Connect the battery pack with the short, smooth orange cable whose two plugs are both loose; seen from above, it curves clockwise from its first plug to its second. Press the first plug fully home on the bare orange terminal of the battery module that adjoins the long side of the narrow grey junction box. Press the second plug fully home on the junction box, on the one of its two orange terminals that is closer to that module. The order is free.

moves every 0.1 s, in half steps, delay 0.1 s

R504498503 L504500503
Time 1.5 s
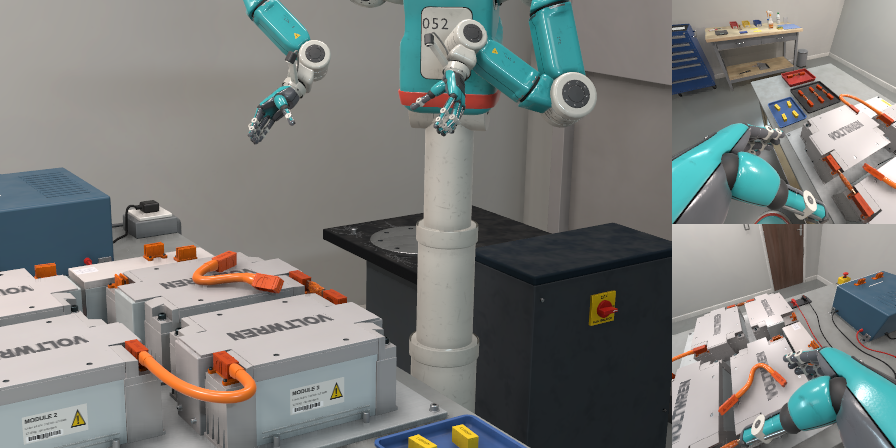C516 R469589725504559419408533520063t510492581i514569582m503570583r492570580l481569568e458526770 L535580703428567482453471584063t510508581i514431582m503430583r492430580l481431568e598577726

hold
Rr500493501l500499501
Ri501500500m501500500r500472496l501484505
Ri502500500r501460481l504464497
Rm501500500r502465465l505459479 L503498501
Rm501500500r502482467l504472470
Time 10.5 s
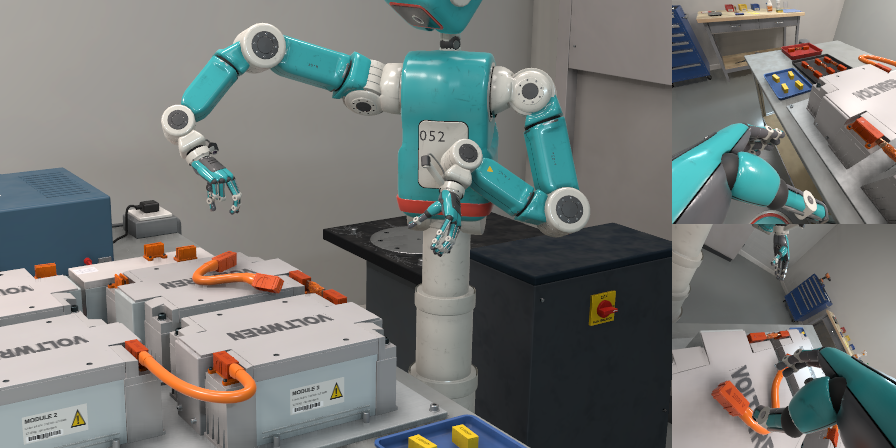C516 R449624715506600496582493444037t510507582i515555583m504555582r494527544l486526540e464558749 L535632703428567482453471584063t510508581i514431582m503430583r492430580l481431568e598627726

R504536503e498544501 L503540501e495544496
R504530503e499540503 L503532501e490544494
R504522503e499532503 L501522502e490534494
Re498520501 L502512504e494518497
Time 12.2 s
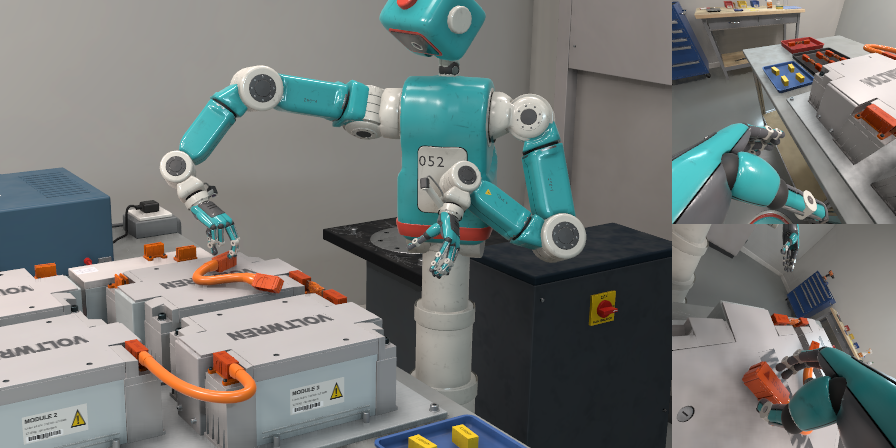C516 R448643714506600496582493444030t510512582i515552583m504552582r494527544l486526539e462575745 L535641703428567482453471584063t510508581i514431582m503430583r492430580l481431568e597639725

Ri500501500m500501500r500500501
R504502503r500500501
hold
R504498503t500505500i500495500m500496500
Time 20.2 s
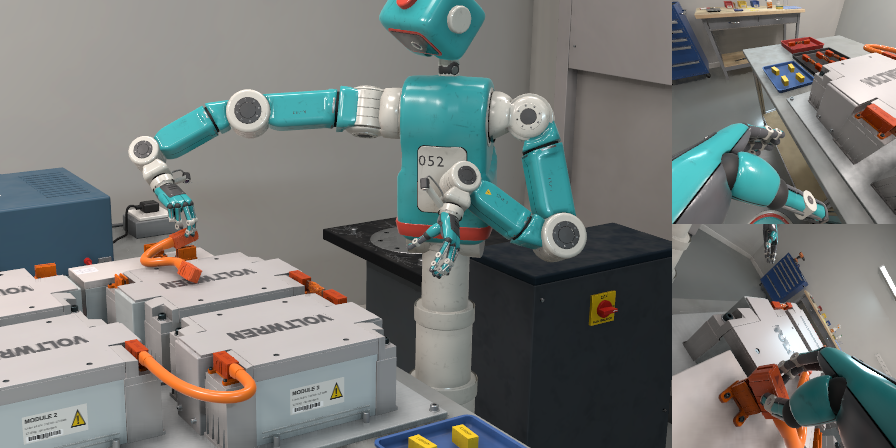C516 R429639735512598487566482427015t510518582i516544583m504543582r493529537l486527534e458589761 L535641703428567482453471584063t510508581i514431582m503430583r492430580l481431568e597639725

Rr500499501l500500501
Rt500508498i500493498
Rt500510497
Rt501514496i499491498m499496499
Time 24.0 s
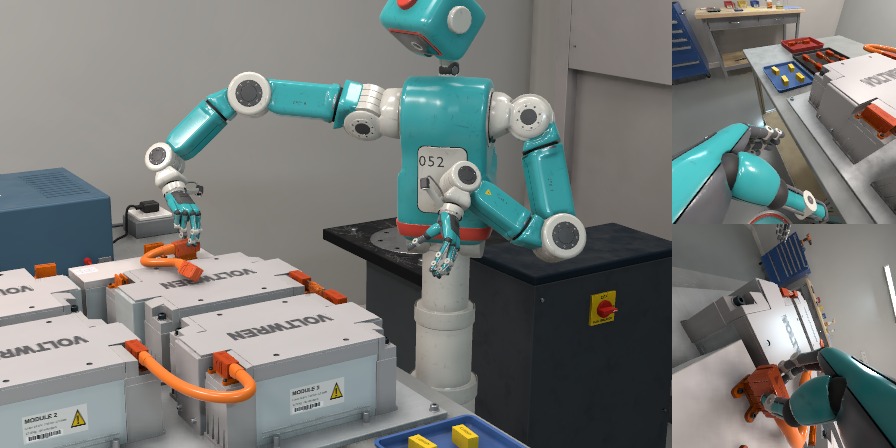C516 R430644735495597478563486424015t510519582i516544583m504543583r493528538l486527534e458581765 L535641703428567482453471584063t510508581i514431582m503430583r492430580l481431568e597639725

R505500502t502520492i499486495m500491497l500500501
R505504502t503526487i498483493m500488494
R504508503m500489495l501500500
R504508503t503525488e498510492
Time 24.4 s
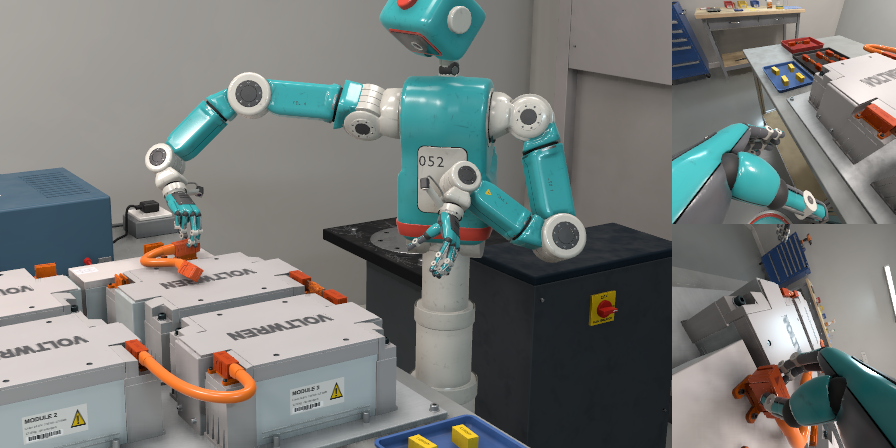C516 R430645735495597478563486424014t511519582i516543583m504542583r494528537l485527534e458582766 L535641703428567482453471584063t510508581i514431582m503430583r492430580l481431568e597639725

R505508502t502524489l500500499e497510490
R505506502t501523490e497510495
R505506502t500522490i500484494m500490496e498510496
R505504502t500521491i500485494m500491496e498508496
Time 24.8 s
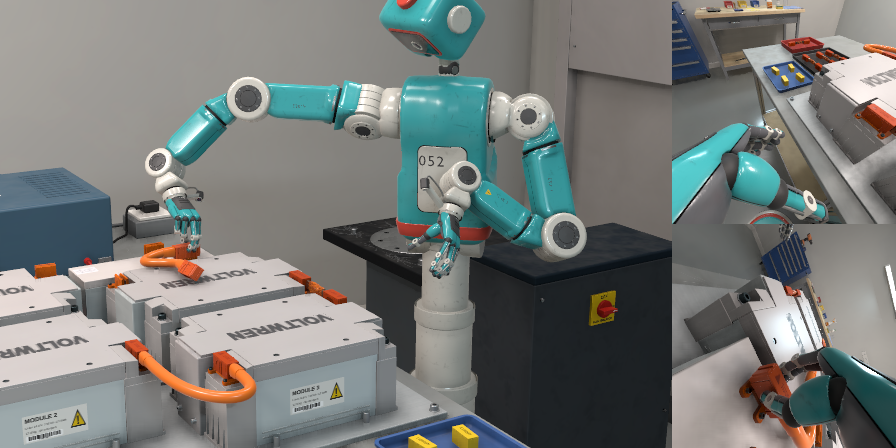C516 R430647735495597478563486424013t512520582i514543583m504543583r494528537l485527534e458584764 L535641703428567482453471584063t510508581i514431582m503430583r492430580l481431568e597639725

R505502502t500520492i499487495e500504496
Rt500518493i496488496m499493497
R504492503t500516495i497489497m499494498
R504488503t500515495m499495498
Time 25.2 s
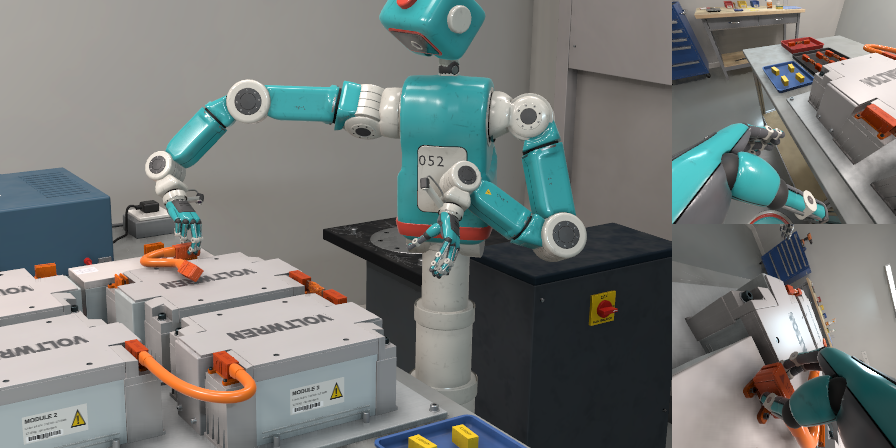C516 R430648735495597478563486424014t511519582i516543583m505542583r494529537l485527534e458584764 L535641703428567482453471584063t510508581i514431582m503430583r492430580l481431568e597639725

R505486502
R505488502t500514496i498490497
R504490503t500513496i498491497m500496499
R504492503
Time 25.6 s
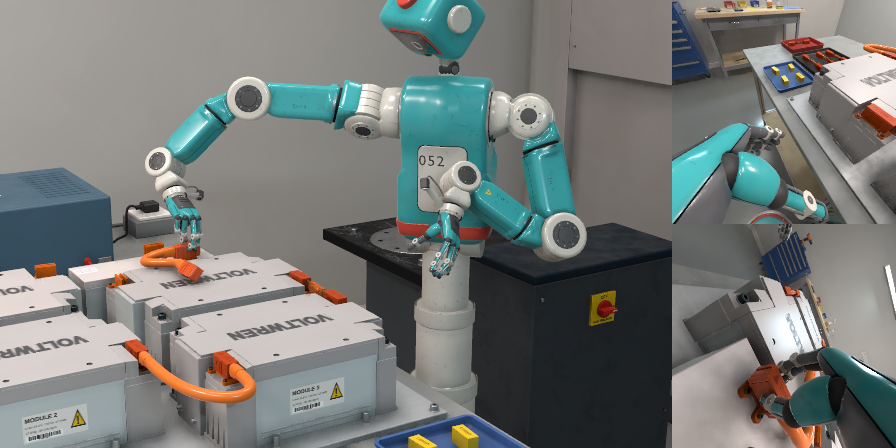C516 R430646735495597478563486424014t510518582i516543583m504543583r494529537l485527534e458582763 L535641703428567482453471584063t510508581i514431582m503430583r492430580l481431568e597639725

hold
Ri499490497
Rt500514496m499495498
Ri498490496
hold
Rm500495498
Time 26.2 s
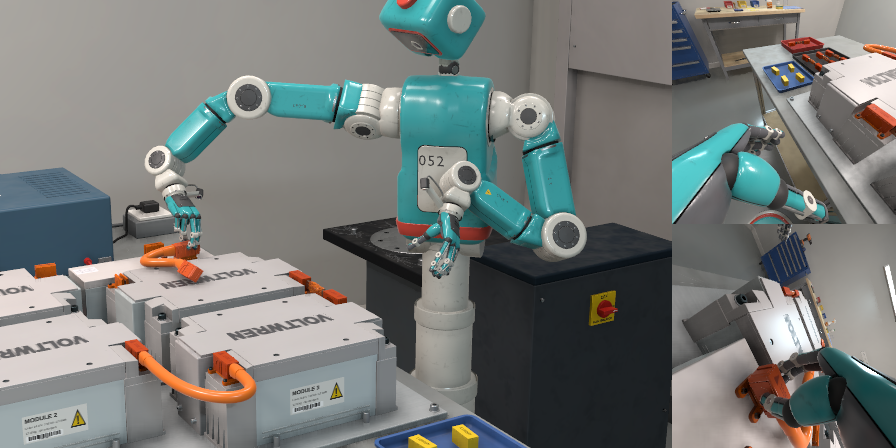C516 R430645735495597478563486424014t510518582i516543583m504543583r494529537l485527534e458582763 L535641703428567482453471584063t510508581i514431582m503430583r492430580l481431568e597639725

Rt501516494i499489496m500494497
Rt501518493i499488496m500493497
Rt500509498i500494499m500497499
R505496502t500499500i499500500m500501500
Rt500497500i499502500m500503500
Rt500495500i499504500m500504500
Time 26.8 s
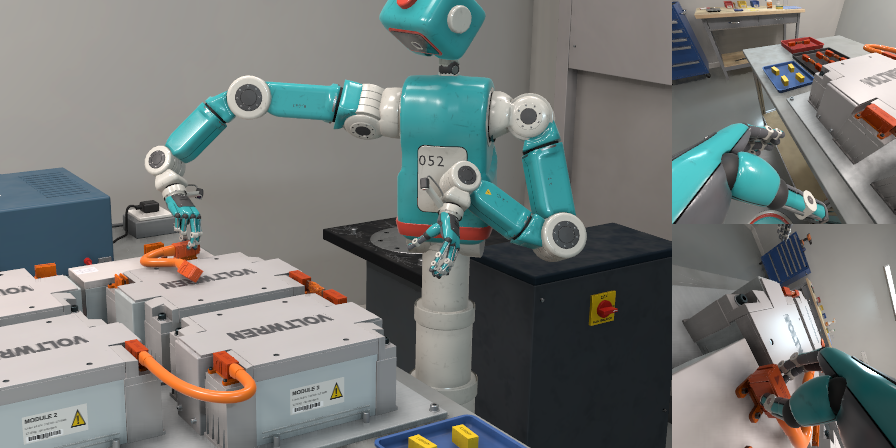C516 R430645735495597478563486424016t510518582i516544583m504543583r494529537l485527534e458582763 L535641703428567482453471584063t510508581i514431582m503430583r492430580l481431568e597639725

R505498502i500504500m500504500
Rm500503500r500500501l500500501
Rt500499500r500499503l500500502
Rl500499502
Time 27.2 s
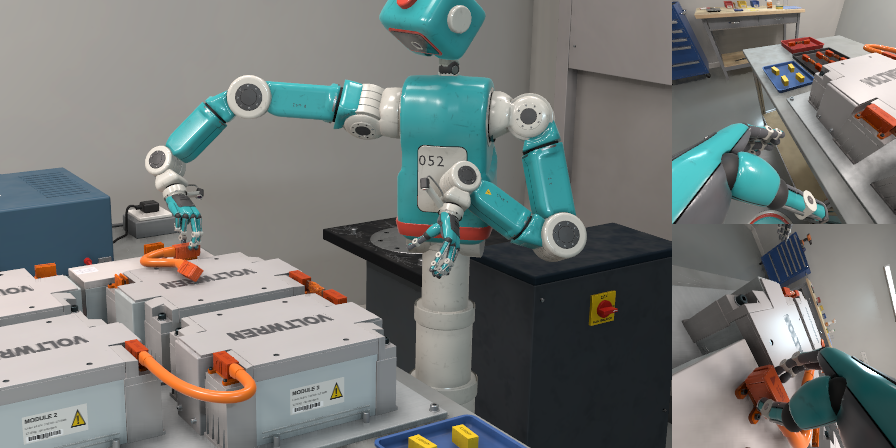C516 R430645735495597478563486424024t510514582i515548583m504548583r494529537l485527534e458582763 L535641703428567482453471584063t510508581i514431582m503430583r492430580l481431568e597639725

R505496502t500497500i500503500m500503500r500499504l501499504
R504494503t499500500i500500499m500501500r500499503l501499504
R504490503500502500500t500498500i500502500m500502500r500499503
R503488501500506500500i500500499l500500501
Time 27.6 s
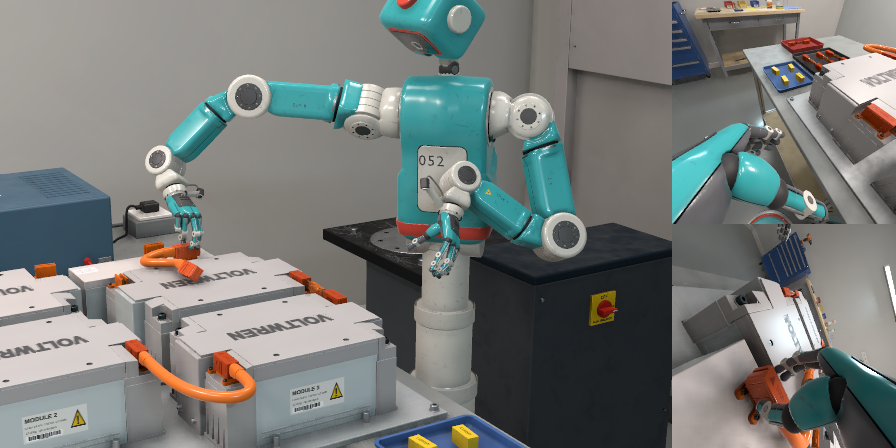C516 R430645735495597478563486424028t510512582i515550583m504550583r494527542l486526538e458582763 L535641703428567482453471584063t510508581i514431582m503430583r492430580l481431568e597639725

R500484500500510500500i500501500l500500501
R497480499500514500500
R498478501500516500500
R498482501500514500500
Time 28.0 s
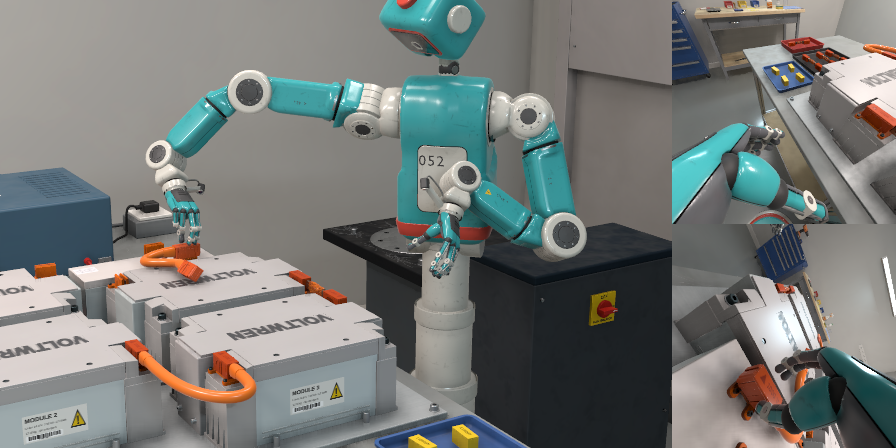C516 R429642735494597478558486420029t510511582i515550583m504551583r494526543l486526539e459579763 L535641703428567482453471584063t510508581i514431582m503430583r492430580l481431568e597639725

R501488502
R504494503500504500500
hold
Rt500502500i500499500m500498500
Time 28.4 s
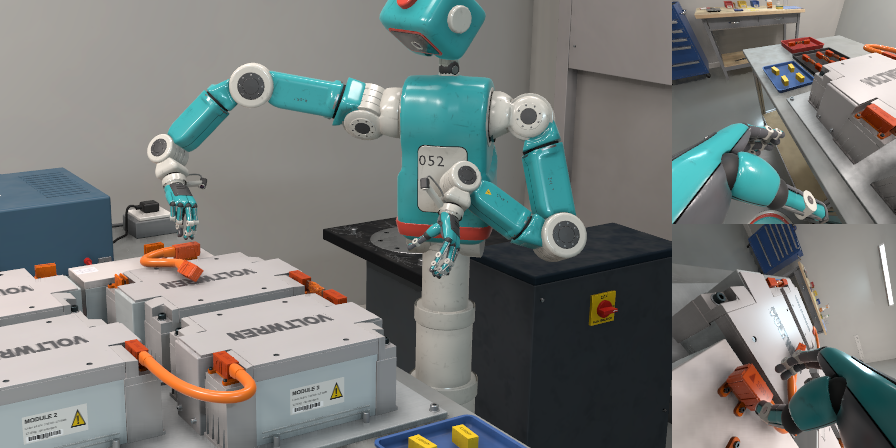C516 R429640735493597479552486416029t510511582i515550583m504551583r494526543l486526540e459576763 L535641703428567482453471584063t510508581i514431582m503430583r492430580l481431568e597639725

Rt500511500i500489500m500489500
Rt501514497i500493499m500493498l500500499
Rt500505500i500495500m500495500l500500499
Rt500503500i500496500m500496500l501500500
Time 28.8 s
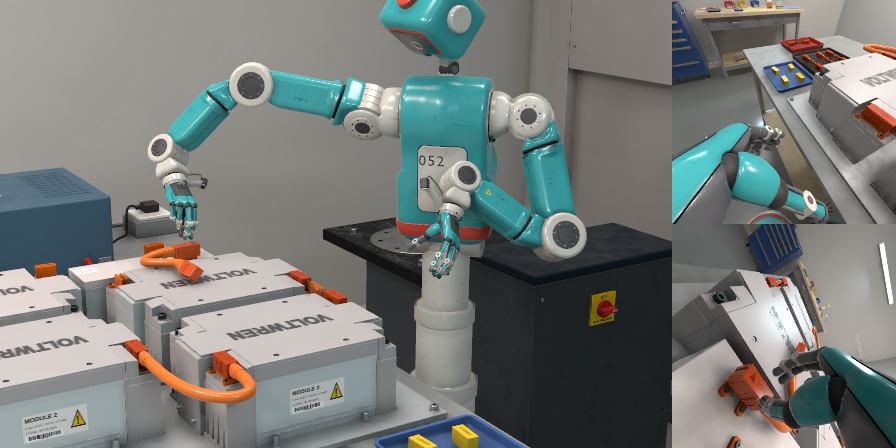C516 R429640735493597479552486416014t510519582i515543583m504543583r494526543l486526539e459576763 L535641703428567482453471584063t510508581i514431582m503430583r492430580l481431568e597639725

Rl500500501
Rt500502499i500498499m500498499
Rt502521491i498489496m500489495r500500499l500500499
Rt500502499i500498499m500498499r500500501l500500499
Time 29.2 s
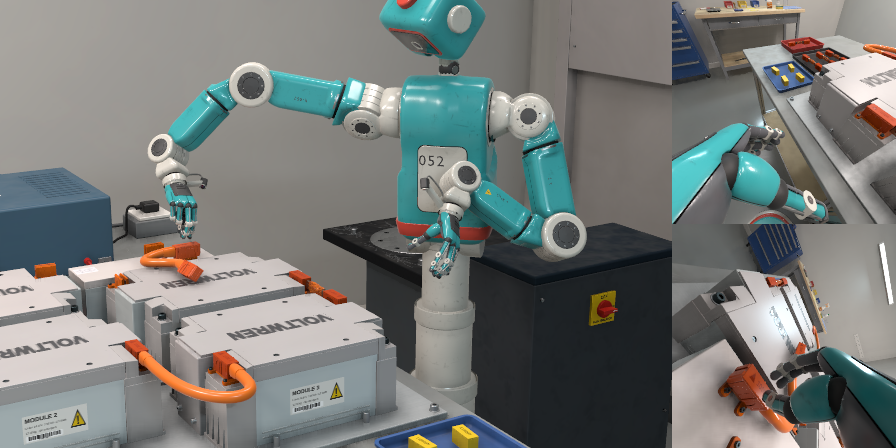C516 R429640735493597479552486416008t510522582i515540583m504540583r494526543l486526540e459576763 L535641703428567482453471584063t510508581i514431582m503430583r492430580l481431568e597639725

Rt501511496i499494498m500494498r500500499
R504500500t499494503i501501501m500502502r500500501
R504502500t501510496i499495498m499495498r500500499
Rt499495503i501501502m500502502r500500501l500500501
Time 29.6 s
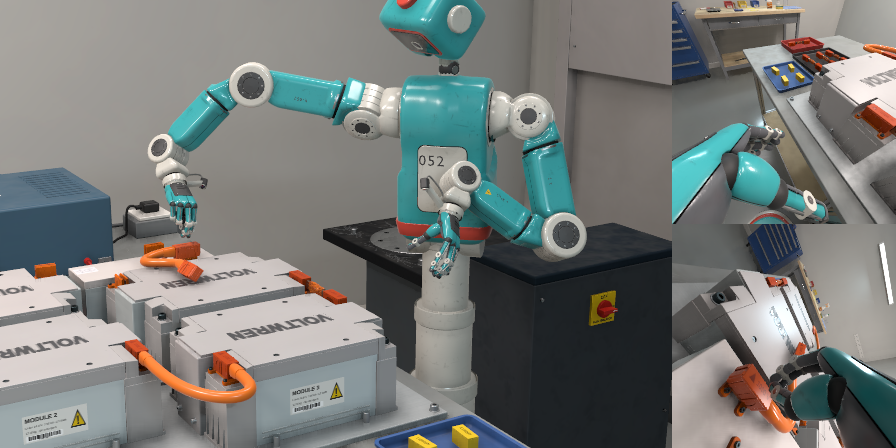C516 R429640735493597479552486416000t511530579i515536581m504535581r494526543l486526539e459576763 L535641703428567482453471584063t510508581i514431582m503430583r492430580l481431568e597639725

Rt501511495i499495498m499494497r500500499l501500500
Rt500495502i501501501m500502501r500500501l500500501
hold
R504498503
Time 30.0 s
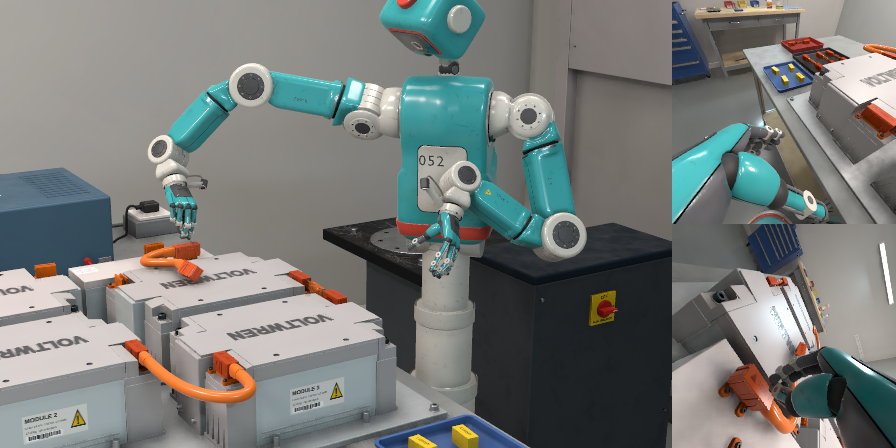C516 R429641735493597479552486416000t510529580i515536582m503535581r494526543l486526539e459576763 L535641703428567482453471584063t510508581i514431582m503430583r492430580l481431568e597639725

R504504503
R504510503
R504510503
R504508503
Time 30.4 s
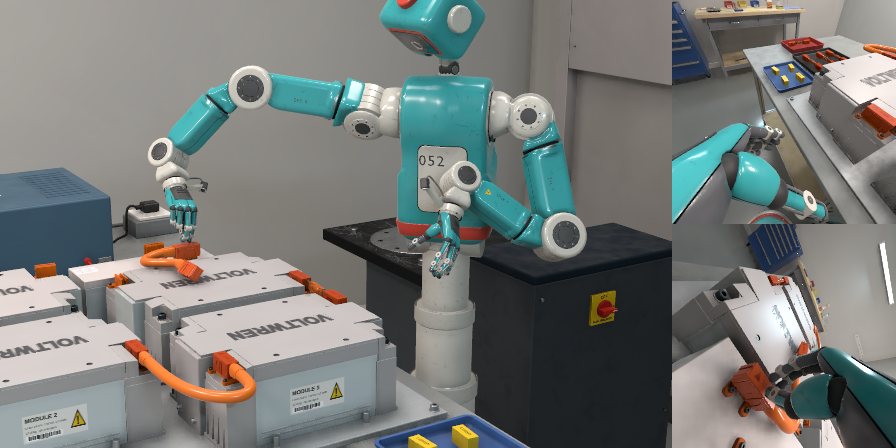C516 R429642735493597479552486416001t510526582i516537583m504536582r494526544l486526540e459577763 L535641703428567482453471584063t510508581i514431582m503430583r492430580l481431568e597639725

R504508500
R504510500
R503514501t500498501
R503516501t501498501
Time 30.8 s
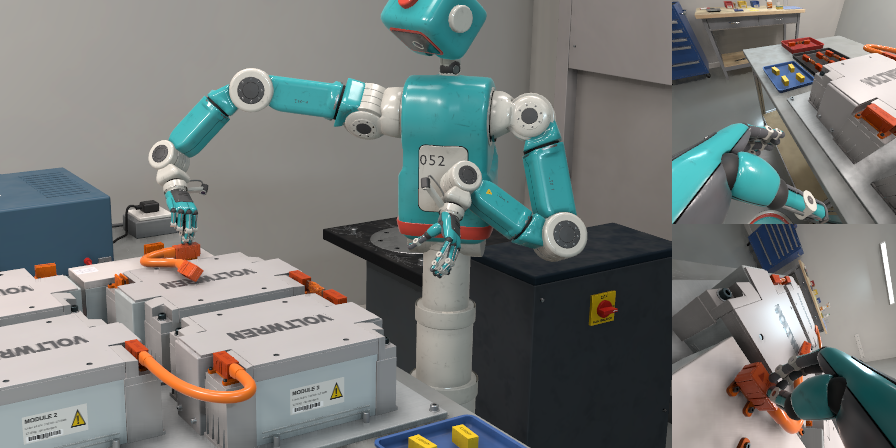C516 R429643735492597479552486416000t509527581i516537583m504536582r494526544l486526540e458579763 L535641703428567482453471584063t510508581i514431582m503430583r492430580l481431568e597639725

hold
Rt502497502
Rt502496502
Ri500499500
Rt503495502
Rt503494502
Rt504493502i501500500m501502501
R501508497t504490502i501503500m501503501
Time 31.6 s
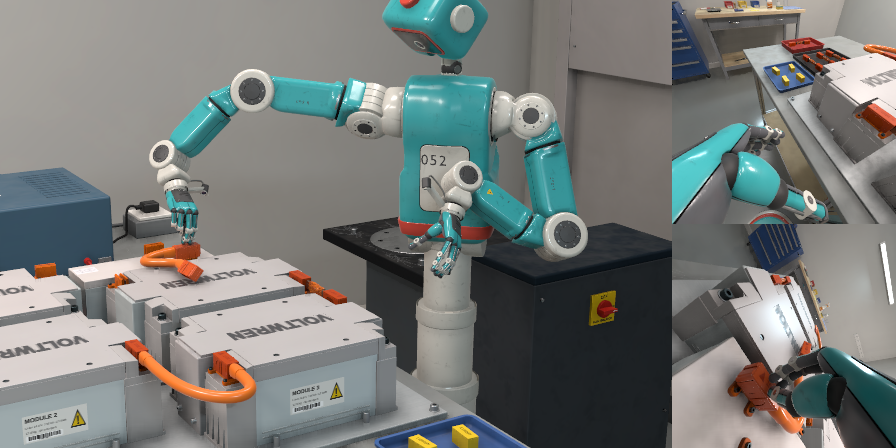C516 R429643735492597479552486416000t508527582i515537583m504536582r494526544l486526540e458579763 L535641703427567482453471584063t510508581i514431582m503430583r492430580l481431568e597639725

R501498497i501502500m500501501
R502476499t505482501i500509500m500508500
R504452503i500506500m500505500
R505430506t500487499i499511500m500511500
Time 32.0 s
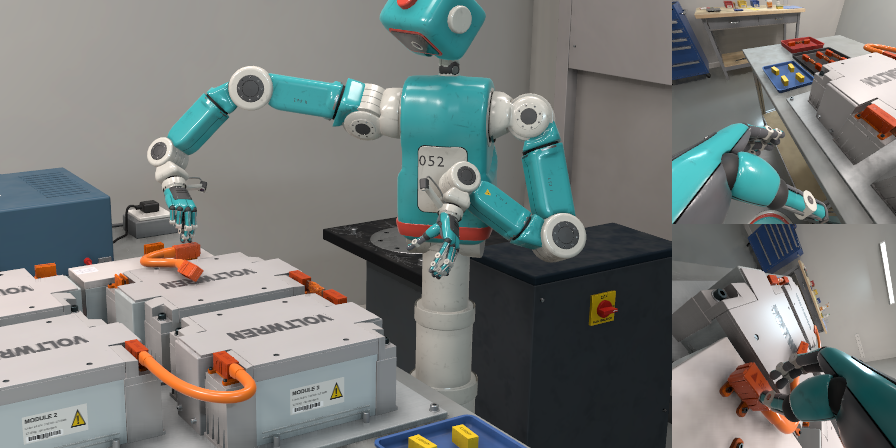C516 R428640734493598479552486416016t513516583i516542583m504541583r494526544l486526540e459577763 L534641702428567482453471583063t510508581i514431582m503430583r492430580l481431568e597639725

R507418505t497498499i500506500m500507500
R506424503t497497499i500509500m500510500
R503440501i500506500
R503464501t499498500
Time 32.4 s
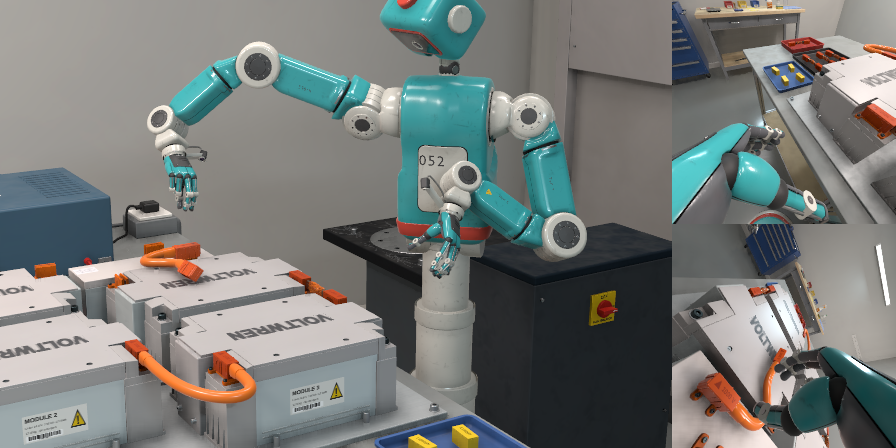C516 R429625735492597479552486416032t511509582i516551583m504552583r494526544l486526540e462567762 L535641703428567482453471584063t510508581i514431582m503430583r492430580l481431568e597639725

R503484501
hold
R504498503
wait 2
R505500497496502497500
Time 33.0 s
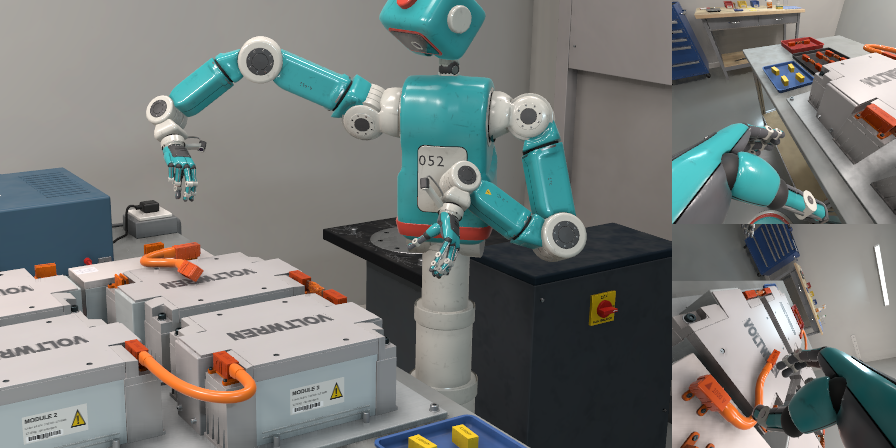C516 R429622735493597479552486416037t510507582i516554583m504554583r494526544l486526540e463564761 L535641703428567482453471584063t510508581i514431582m503430583r492430580l481431568e597639725

R510500488493510490500
R515502476489518479500
R518502466482528466500
R523500454477536451500
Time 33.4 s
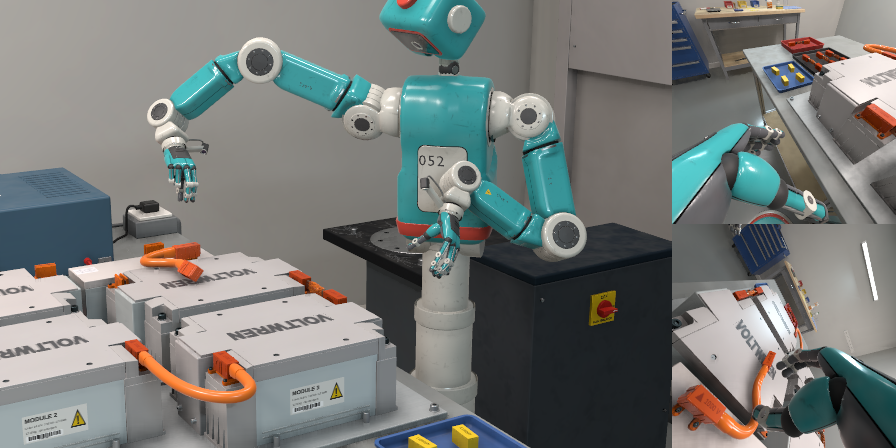C516 R430622732499597475545478413037t510507582i516554583m504554583r494526544l486526540e463565762 L535641703428567482453471584063t510508581i514431582m503430583r492430580l481431568e597639725

R527494443471544436500
R526486437466548421500e488530504
R524476433462552405500e489532508
R518464434458550389500e489534510
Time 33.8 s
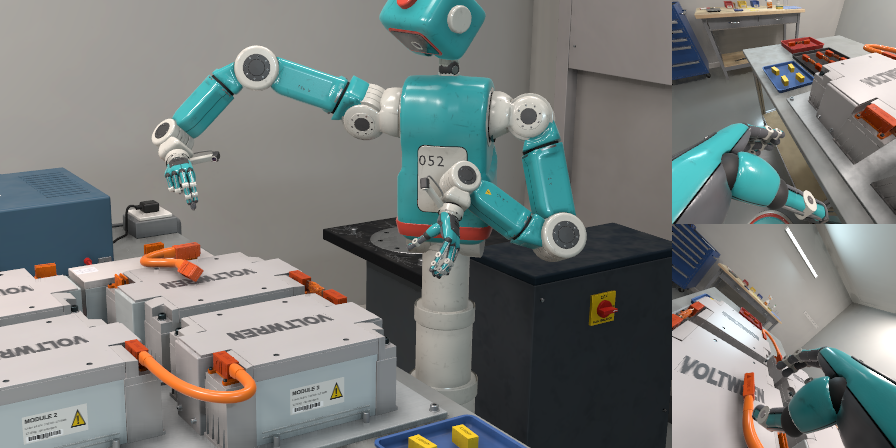C516 R435621720528584453502450413037t510507582i516555583m504555583r494526544l486526540e461569763 L535641703428567482453471584063t510508581i514431582m503430583r492430580l481431568e597639725

R509454439453546371500e489540513
R495448451447540356500e490544514
R481446463439534344500e490548516
R468450478431524337500e493546513
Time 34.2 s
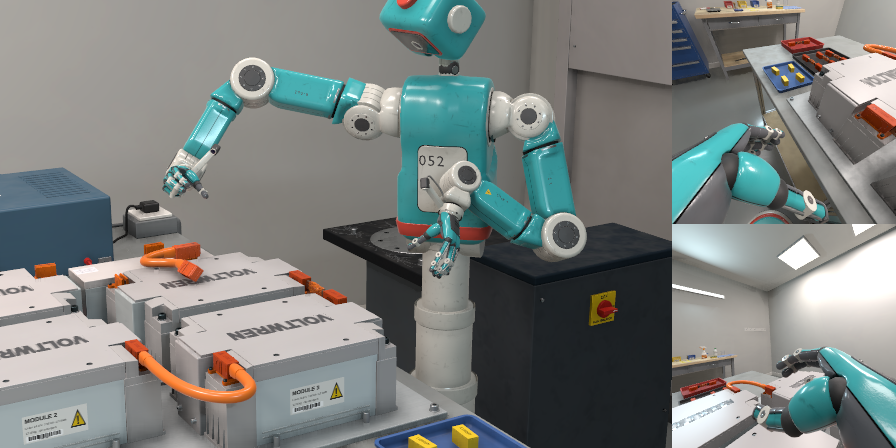C516 R437611706556520420430459441037t510507582i516555583m504555583r494526544l486526540e459577766 L535641703428567482453471584063t510508581i514431582m503430583r492430580l481431568e597639725

R457462495423514330500e495546512
R446480510412506327500e496550518
R446500522399500327500e500552518
R453522527387496331500e504554521
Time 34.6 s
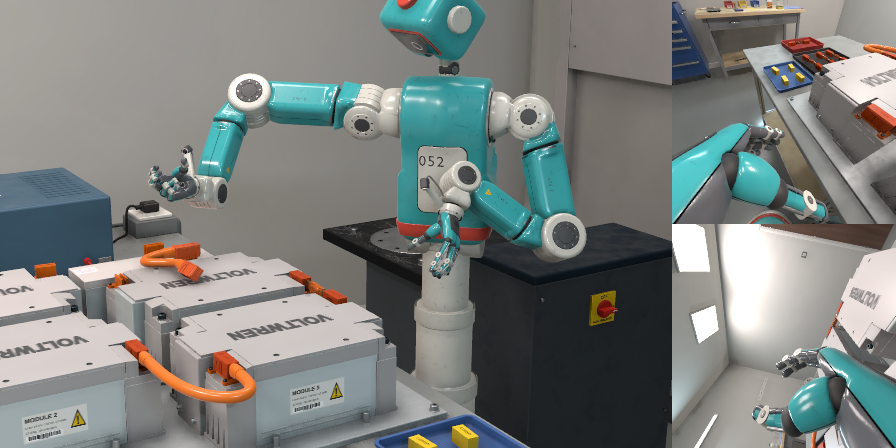C516 R427601704510427432419534452037t510507582i516555583m504555583r494526544l486526540e458586769 L535641703428567482453471584063t510508581i514431582m503430583r492430580l481431568e597639725

R464540526379494337500e505550518
R482554521374496345500e507546519
R500562513372498355500e509544518
R515560503372502364500e511542517
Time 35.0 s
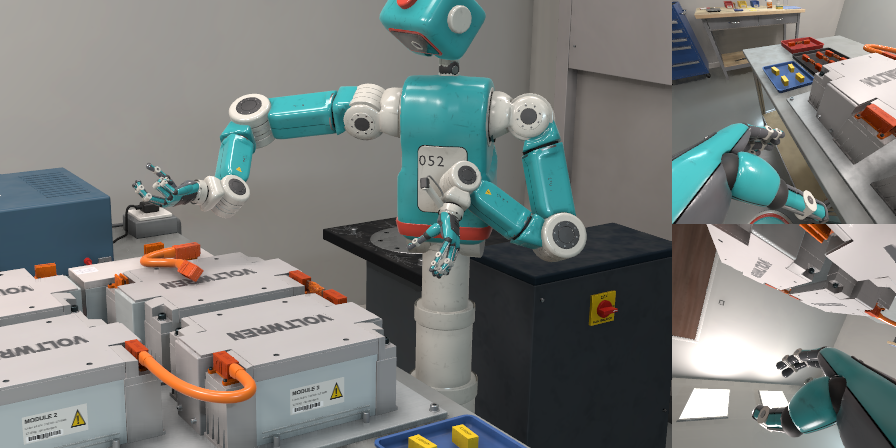C516 R416609710418442497476539411037t510507582i516555583m504555583r494526544l486526540e459596772 L535641703428567482453471584063t510508581i514431582m503430583r492430580l481431568e597639725

R530552493374506372500e512540514
R541542488380510382500e513538511
R547528482389512391500e514534513
R548514480399514402500e514530509
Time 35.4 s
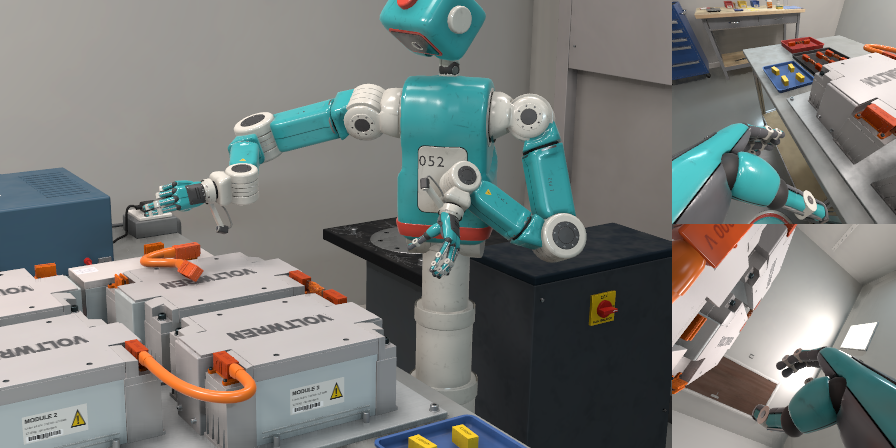C516 R420624709408539510477469408037t510507582i516555583m504555583r494526544l486526540e461605775 L535641703428567482453471584063t510508581i514431582m503430583r492430580l481431568e597639725

R546504480411514411500e513528507
R544496484423514421500e513526507
R536490488435512432500e510520506
R531486491448510444500e509514504
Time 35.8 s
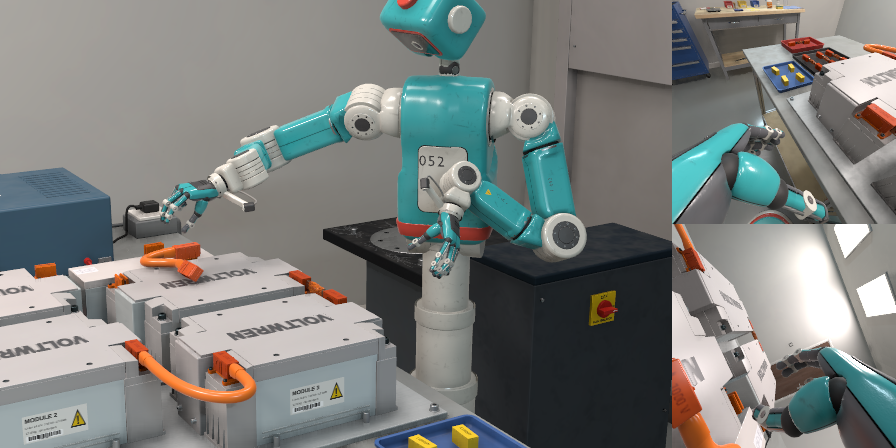C516 R430627704450583474439445443037t510507582i516555583m504555583r494526544l486526540e464611777 L535641703428567482453471584063t510508581i514431582m503430583r492430580l481431568e597639725

R524488494462508457500e505510502
R519490497474506471500e504508500
R511494499485504485500e502504499
hold
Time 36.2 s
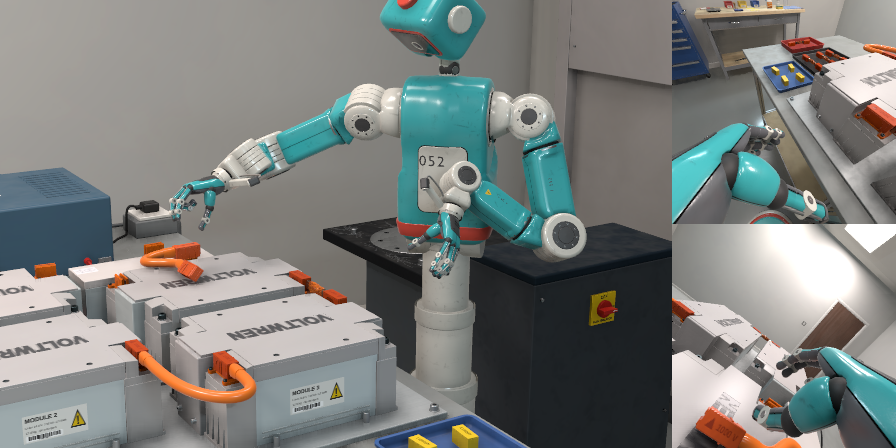C516 R436624701477583450418455464037t510507582i516555583m504555583r494526544l486526540e466614778 L535641703428567482453471584063t510508581i514431582m503430583r492430580l481431568e597639725

hold
R502498504500500500500
hold
R504500503
